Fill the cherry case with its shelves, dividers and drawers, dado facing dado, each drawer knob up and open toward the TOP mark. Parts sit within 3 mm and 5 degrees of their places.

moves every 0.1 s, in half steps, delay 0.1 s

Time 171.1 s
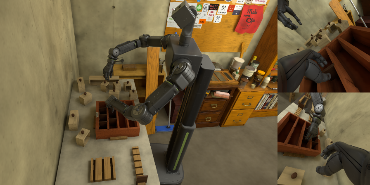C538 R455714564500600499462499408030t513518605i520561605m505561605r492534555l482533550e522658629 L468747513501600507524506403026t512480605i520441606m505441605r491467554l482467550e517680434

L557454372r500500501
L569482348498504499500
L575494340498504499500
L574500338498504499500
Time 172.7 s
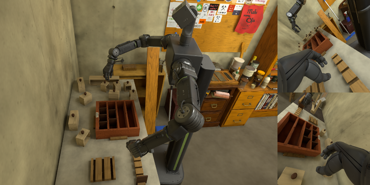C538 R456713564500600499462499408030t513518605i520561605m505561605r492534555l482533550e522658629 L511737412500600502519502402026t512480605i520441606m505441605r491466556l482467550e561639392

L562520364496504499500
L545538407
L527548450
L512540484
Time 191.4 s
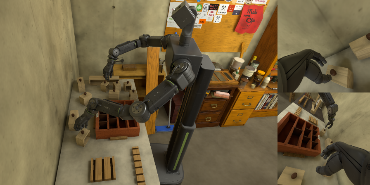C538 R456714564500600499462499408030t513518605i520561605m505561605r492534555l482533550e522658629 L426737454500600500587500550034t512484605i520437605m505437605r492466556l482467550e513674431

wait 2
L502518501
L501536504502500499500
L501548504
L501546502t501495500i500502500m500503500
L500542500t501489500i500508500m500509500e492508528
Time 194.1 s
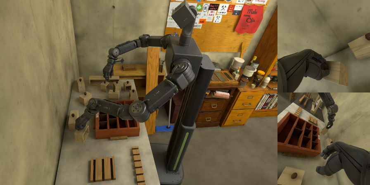C538 R456714564500600499462499408030t513518605i520561605m505561605r492534555l482533550e522658629 L426733455500600501587500550008t513470604i520449605m505449605r492465548l482466543e513672431

L502410499e491464478
L502426501r499499499
L502444499
L502466499
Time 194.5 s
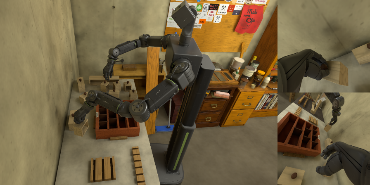C538 R456714564500600499462499408030t513518605i520561605m505561605r492534555l482533550e522658629 L426721455500600501587500550008t513470604i520449605m505449605r491465547l482465543e512668427

L502482499
hold
hold
hold
L514498512500512500500
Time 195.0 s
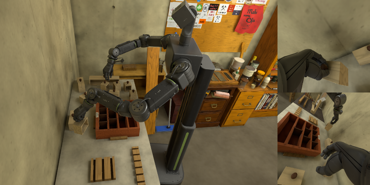C538 R456714564500600499462499408030t513518605i520561605m505561605r492534555l482533550e522658629 L426719455501600501587499550008t513470604i520449605m505449605r491464547l482465543e512667426

L527498527500524500500
L547498546500540500500
L560498561500552500500
L572500572500566500500
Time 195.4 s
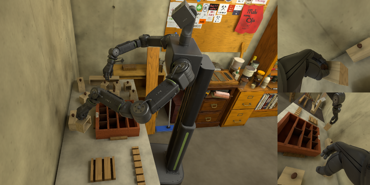C538 R455714564500600499462499408030t513518605i520561605m505561605r492534555l482533550e522658629 L430718460501600500593499537008t513470604i520449605m505449605r491464547l482465543e514667424

L576500579500576500500e527492465
L574500578500582500500e524486468
L570500573500584500500
L561500563502584499500
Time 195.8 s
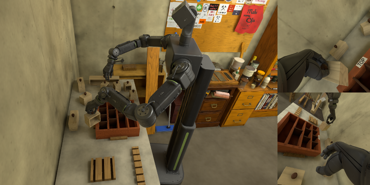C538 R456713564500600499462499408030t513518605i520561605m505561605r492534555l482533550e522658629 L442719473500600499600500494008t513470604i520449605m505449605r491464547l482465543e519666418

L554500555502584499500
L545498547502584499500
L539498540502582499500
L536496535502580499500
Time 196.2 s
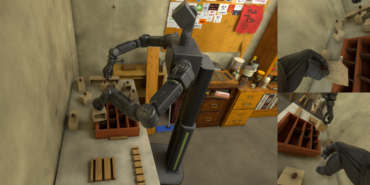C538 R456714564500600499462499408030t513518605i520561605m505561605r492534555l482533550e522658629 L451719482500600499586500448007t513470604i520449605m505449605r491464547l482465543e521663415

L533498532502580499500
L530498531500580500500
L529496533500580500500
L531496533500582500500
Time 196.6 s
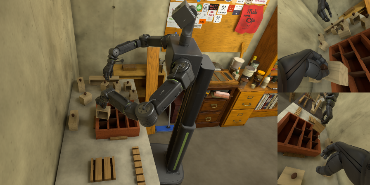C538 R456714564500600499462499408030t513518605i520561605m505561605r492534555l482533550e522658629 L457719487500600499554499416007t513470604i520449605m505449605r491464547l482465543e520661415

L531496533502582499500
L531496533502580499500
L531496533502580499500
L530498531500580500500
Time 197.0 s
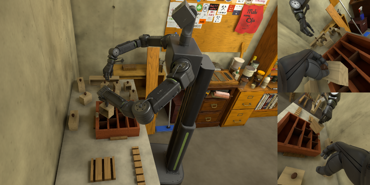C538 R456714564500600499462499408030t513518605i520561605m505561605r492534555l482533550e522658629 L462719492499600499510499400007t513470604i520449605m505449605r491464547l482465543e516662419

L530498531500580500500e459504552
L528498531499576498500e458500554
L528500529499572498500t501486495e458494554
L524510524500562500500e461488549
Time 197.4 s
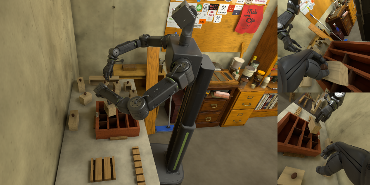C538 R456714564500600499462499408030t513518605i520561605m505561605r492534555l482533550e522658629 L466719497499600500465499406007t513470604i520449605m505449605r491464547l482465543e510663426

L520522519500550500500e467484543
L514534512500532500500e476490537
L508538506e485502527
L504530501
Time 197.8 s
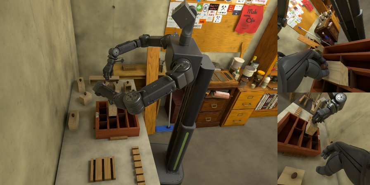C538 R456714564500600499462499408030t513518605i520561605m505561605r492534555l482533550e522658629 L469724500500600500440500420007t513470604i520449605m505449605r491464547l482465543e504661434

hold
hold
hold
hold
L502502501498502501500
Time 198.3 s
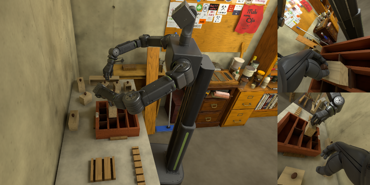C538 R456714564500600499462499408030t513518605i520561605m505561605r492534555l482533550e522658629 L469726500499600500440499420007t513470604i520449605m505449605r491464547l482465543e504662435

L503504503
L503506503496502501500
L502508501498500501500
L502506499
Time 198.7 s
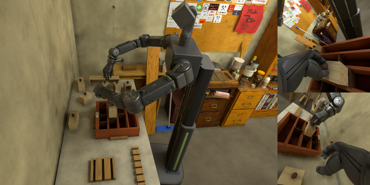C538 R456714564500600499462499408030t513518605i520561605m505561605r492534555l482533550e522658629 L469727501499600498439498421007t513470604i520449605m505449605r491464547l482465543e503662436

L502506499
L504504499
L504506499
L504506499
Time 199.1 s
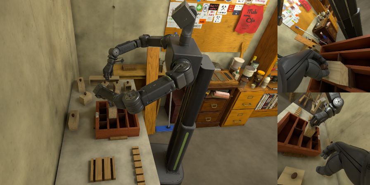C538 R456714564500600499462499408030t513518605i520561605m505561605r492534555l482533550e522658629 L469728501499600498439498421007t513470604i520449605m505449605r491464547l482465543e504662436

L502508499
hold
hold
hold
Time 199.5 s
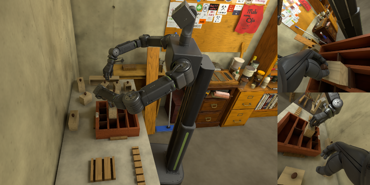C538 R456714564500600499462499408030t513518605i520561605m505561605r492534555l482533550e522658629 L469730501499600498439498421007t513470604i520449605m505449605r491464547l482465543e504663437

hold
hold
L503498497
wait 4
L502508499
L502520499
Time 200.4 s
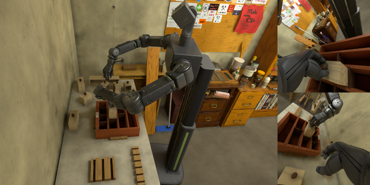C538 R456714564500600499462499408030t513518605i520561605m505561605r492534555l482533550e522658629 L469730501499600498439498421007t513470604i520449605m505449605r491464547l482465543e504663437

L502538499499502498500
L502548499
L502556499
L504556499
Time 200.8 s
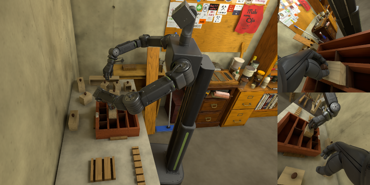C538 R456714564500600499462499408030t513518605i520561605m505561605r492534555l482533550e522658629 L469736501500600498438499421007t513470604i520450605m505449605r491464547l482465543e504666439

L504552499
L502544501t500490497i499507498m500505498
L502534499t500497499i500502499m500502499
L502522499t500501500i500499500m500499500
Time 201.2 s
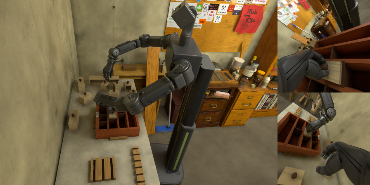C538 R456714564500600499462499408030t513518605i520561605m505561605r492534555l482533550e522658629 L469745501501600498438499421008t513470604i520450605m505449605r491464547l482465543e505671443

L504512499t500501500i500498500m500498500
Lt500501500i500498500m500498500
Lt500502500i500497500m500497500
Lt500507500i500494500m500494500r500500501l500500501
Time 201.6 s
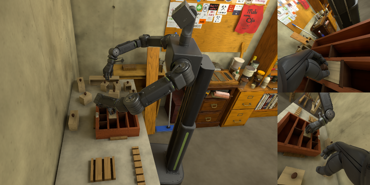C538 R456713564500600499462499408030t513518605i520561605m505561605r492534555l482533550e522658629 L469747501500600498439498421011t513472604i520447605m505447605r491464547l482465543e505672445

Lt500514500i500488500m500488500r500502503l501502502
Lt500516500i500487500m500487500r500501505l500502504
Lt500514500i499488501m500489501r500501503l500501503
Lt500506500m500493501l500500502
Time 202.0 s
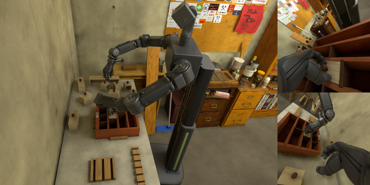C538 R456714564500600499462499408030t513518605i520561605m505561605r492534555l482533550e522658629 L469747501500600498439498421036t513485604i520436605m505436604r491466551l482467546e505672445

L502484499t500499500i499495500r500500502l500500501e494486495
L501458498500498500500t500496500m500498501l500500501
L505430482501488502500t500496500i500502500m500502500l500500501
L509416453501472502500i501506500m500505500r500500502l501500501
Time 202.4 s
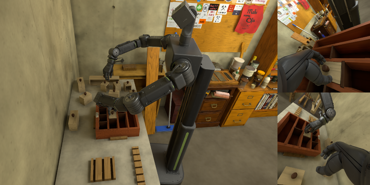C538 R455714564500600499462499408030t513518605i520561605m505561605r492534555l482533550e522658629 L469742500500600498440498420041t513485604i519431605m505432605r491466553l481467548e504669441

L514426421502452501500t500497501i501505501m500505500r500500502l501500503
L519448396502436499500t500497500i500505500m500505500
L521466381504426499500t500499500i500501500m500501500e582464377
L520476373502422499500t500493499i500504499m500504499l500500499e591460385
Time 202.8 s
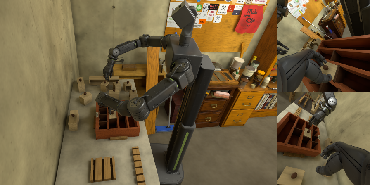C538 R456713564500600499462499408030t513518605i520561605m505561605r492534555l482533550e522658629 L471732488499600498463498407033t513483605i520437605m505437605r491466555l482467550e511664426

R513504502t500498500i500502500m500502500 L520474371502420499500t500499500i500501500m500501500l500500499e596456396
R536514508 L520468373502420499500t500492499i500505500m500505499r500500499e601454407
R567526515500498500500 L520458373502420499500t499503500i500501500m500500501r500500501l500500501e604444416
R601538524 L520446373502422501500r500500501
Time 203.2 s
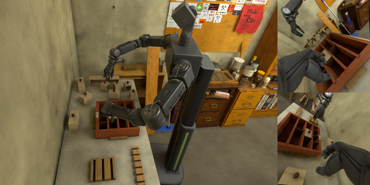C538 R458715564500600499462499408033t513516605i520562605m505562605r492534555l482533550e524658630 L473728467500600499509499400024t513478604i520440605m505441605r491466555l482467549e527657407

R625546527 L521440377500424500500m500498500
R636552530500498500500 L519440384500426500500
R638552529 L516448399500436500500
R636552530499496498500 L512458421500448500500
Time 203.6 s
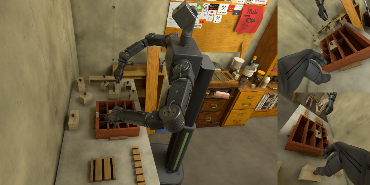C538 R481724569499600499463499407034t512516605i520563605m505563605r492534555l482533550e540657640 L477717444500600500555500416030t512482604i520440605m505439605r491466556l482467550e548644394

R631548527 L507472448500466500500
R622546524
R598544519
R564542512
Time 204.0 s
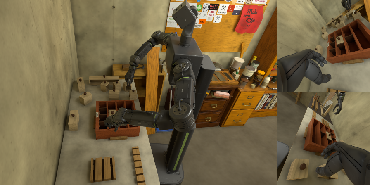C538 R500731573500600499464499407034t513516605i520563605m505563605r492534555l482533550e549655645 L477714438500600500567500425030t512482604i520440605m505439605r491466556l482467550e553640393

R535534506 L502500499500500500500
R515522502500498500500
hold
hold
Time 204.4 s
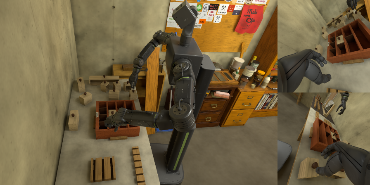C538 R506736574500600499465499406034t513516605i520563605m505563605r492534555l482533550e553655645 L477714438500600500567500426030t512482604i520440605m505439605r491466556l482467550e553640393

hold
hold
L502498501
hold
L501498504
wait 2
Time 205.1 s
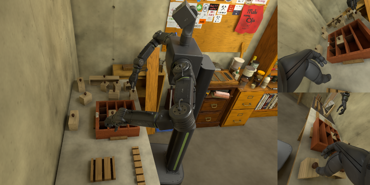C538 R506736574500600499465499406034t513516605i520563605m505563605r492534555l482533550e553655645 L477714438500600500567500426030t512482604i520440605m505439605r491466556l482467550e553640393

hold
hold
R500520500501500498500
R498540499
R498552499
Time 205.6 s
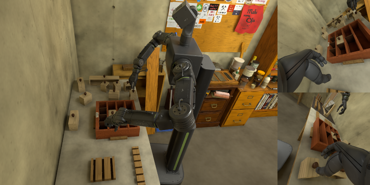C538 R506738574501600499465500406034t513516605i520563605m505563605r492534555l482533550e553655645 L477714438500600500567500425030t512482604i520440605m505439605r491466556l482467550e553640393

R498552499t500504500i500498500m500497500
R500548500t500510500i500492500m500491500e484522488
R502540499t500513500i500489500m500488500
R502526501t500506500i500489500m500492500
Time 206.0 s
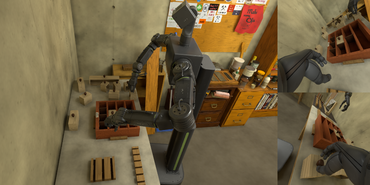C538 R505747573501600499465500406023t513522605i520558605m505557606r492534555l482533550e550660643 L477714438500600500567500425030t512482604i520440605m505439605r491466556l482467550e553640393

Rt500505500i500495500m500494500
Rt500504499i500500499m500498499
Rt501510497i499499499m500497498r500500499l500500499
Rt502516494i499495498m500494497r500500497l500500498
Rt502516494i499493498m499492497l501500498
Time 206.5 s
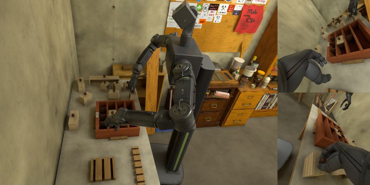C538 R505749573501600500465500406012t513527605i520552605m505552605r492534555l482533550e549662642 L477714438500600500567500425030t512482604i520440605m505439605r491466556l482467550e553640393

Rt501514495i499492498m499492497l501500498
Rr500500498l501501498
Rr500500498l500500498
Rt500513495r500500498l500500498
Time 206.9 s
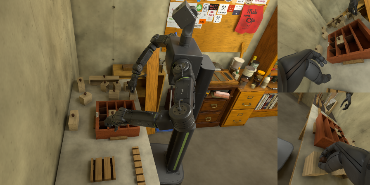C538 R505749573501600500465500406008t513530604i520551605m505551605r492534551l483534547e549662642 L477714438500600500567500425030t512482604i520440605m505439605r491466556l482467550e553640393

hold
R502496499r500500498l500500498
R502484499
R502468499
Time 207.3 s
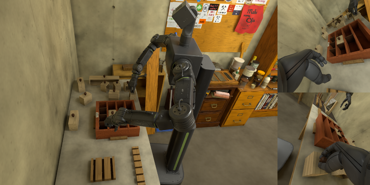C538 R505749573501600500465500406008t513530604i520551605m505551605r492534550l482533545e549662642 L477714438500600500567500425030t512482604i520440605m505439605r491466556l482467550e553640393

R502444501r500501498l500501499
R502424499
R502408499
R501402498
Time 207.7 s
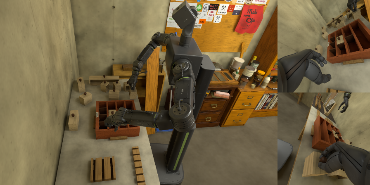C538 R505739573501600500465500406008t513530604i520551605m505551605r492534548l482534544e551658644 L477714438500600500567500425030t512482604i520440605m505439605r491466556l482467550e553640393

R502406499
R502414499t499513496r499501499l500501499
R502430499
R502448501
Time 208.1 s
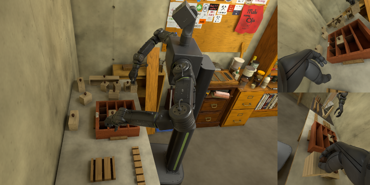C538 R505724573501600500465500406008t512530604i520550605m505550605r492535547l482535543e554650647 L477714438500600500567500425030t512482604i520440605m505439605r491466556l482467550e553640393

R502468501
hold
hold
hold
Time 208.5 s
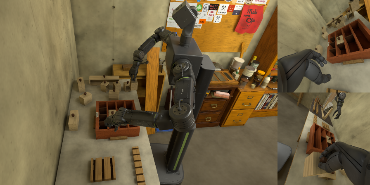C538 R505719573501600500465500406008t512530604i520550605m505551605r491535547l482535543e556647648 L477714438500600500567500425030t512482604i520440605m505439605r491466556l482467550e553640393

hold
R485500486
R465500469500502500500
R435498444
R412496424502504499500
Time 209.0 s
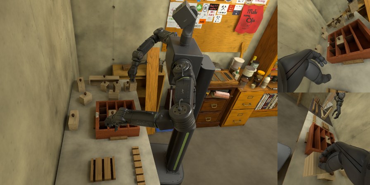C538 R502719570501600500465500406008t512530604i520550605m505551605r491535547l482535543e553649647 L477714438500600500567500426030t512482604i520440605m505439605r491466556l482467550e553640393

R395496408e387560436
R386496401502504501500
R384496399502504501500
R386496399
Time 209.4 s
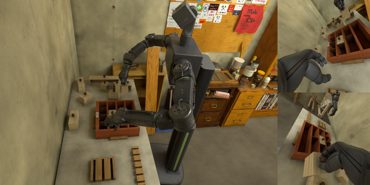C538 R484719556502600501463501407008t512530604i520550605m505551605r491535547l482535543e536659638 L477714438500600500567500426030t512482604i520440605m505439605r491466556l482467550e553640393

R386496399501504502500
R388496398501504502500 L504498501
R391496401501504502500
R399498407501504502500
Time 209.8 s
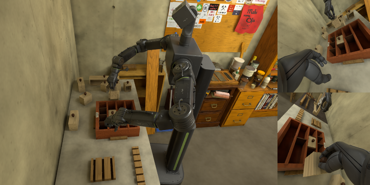C538 R464719539503600501461503408008t512530604i520550605m505551605r491535547l482535543e518665621 L477714438500600500567500425030t512482604i520440605m505439605r491466556l482467550e553640393

R417512425
R437526444501504504500t502513495r500501500
R463538467
R483540486
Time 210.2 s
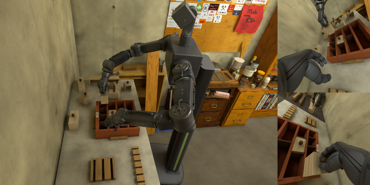C538 R450722526503600502459503409008t512530604i520550605m505551605r491536547l482535543e507668601 L477714438500600500567500425030t512482604i520440605m505439605r491466556l482467550e554640393

R496530499
R501516504
hold
hold
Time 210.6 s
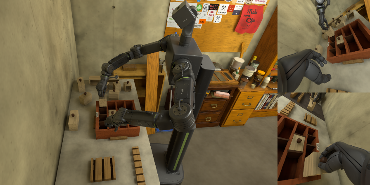C538 R449726525502600502459503409008t512530604i520550605m505550605r491536547l482535543e507670599 L477714438500600500567500425030t512482604i520440605m505439605r491466556l482467550e554640393

hold
R501500502499498502500
R499500504497498503500
R499502504
R501504504
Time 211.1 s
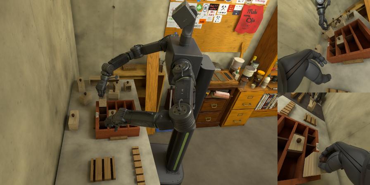C538 R448727525501600501460502409008t512530604i520550605m505550605r491536547l482535543e507670599 L477714438500600500567500425030t512482604i520440605m505439605r491466556l482467550e554640393

R502506501498500501500
R502506501e498498499
R502504501
hold
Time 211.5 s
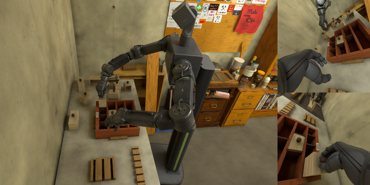C538 R448728525501600500460501408008t512530604i520550605m505550605r491536547l482535543e507670599 L477714438500600500567500425030t512482604i520440605m505439605r491466556l482467550e554640393

R503502503
R503504503
R503508503
R502508501
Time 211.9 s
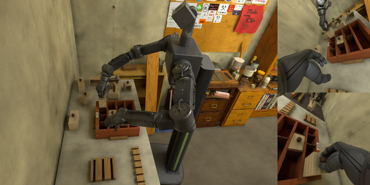C538 R448729525501600500460501408008t512530604i520550605m505550605r491536547l482535543e507670599 L477714438500600500567500425030t512482604i520440605m505439605r491466556l482467550e554640393

hold
Rt501512496i499493497
hold
hold
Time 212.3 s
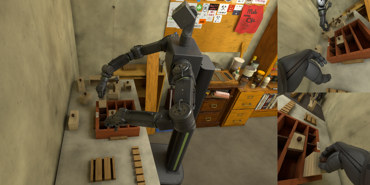C538 R448730525501600500460501408008t512530604i520549604m505550605r491536547l482535543e507671599 L477714438500600500567500425030t512482604i520440605m505439605r491466556l482467550e554640393

R502508501
R502522501
R502538501
R502548501
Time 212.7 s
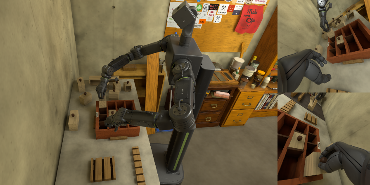C538 R448732525501600500460501408008t512530604i520549604m505550605r491536547l482535543e507671598 L477714438500600500567500425030t512482604i520440605m505439605r491466556l482467550e554640393

R501554504
R501556502
R502554501
R502546501t501510497i499496499m500495498
